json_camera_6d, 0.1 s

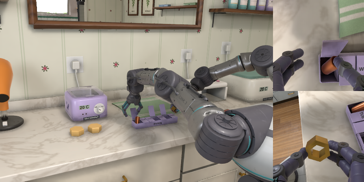R 150 69 988, -67 73 -14, -35 -15 93, 21, tips 0 -17 96, 8 16 96, -8 14 96. L -21 90 1054, -14 82 55, 94 -6 33, 36, tips 0 24 96, 8 -23 97, -8 -23 97. Camera 1224, 3 -96 -27
{"right": {"position": [0.150, 0.069, 0.988], "rotation": [-0.653, -0.671, -0.351, -0.346, -0.148, 0.926], "gripper": 0.021, "thumb": [0.000, -0.017, 0.096], "index": [0.008, 0.016, 0.096], "middle": [-0.008, 0.014, 0.096]}, "left": {"position": [-0.021, 0.090, 1.054], "rotation": [-0.302, -0.566, 0.767, 0.943, -0.059, 0.328], "gripper": 0.036, "thumb": [0.000, 0.024, 0.096], "index": [0.008, -0.023, 0.097], "middle": [-0.008, -0.023, 0.097]}}

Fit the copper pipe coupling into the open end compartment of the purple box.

{"right": {"position": [0.150, 0.069, 0.988], "rotation": [-0.654, -0.671, -0.351, -0.346, -0.148, 0.926], "gripper": 0.005, "thumb": [0.000, -0.007, 0.093], "index": [0.008, 0.008, 0.094], "middle": [-0.008, 0.009, 0.095]}, "left": {"position": [-0.020, 0.089, 1.054], "rotation": [-0.301, -0.569, 0.766, 0.944, -0.060, 0.326], "gripper": 0.036, "thumb": [0.000, 0.023, 0.096], "index": [0.008, -0.023, 0.097], "middle": [-0.008, -0.023, 0.097]}}
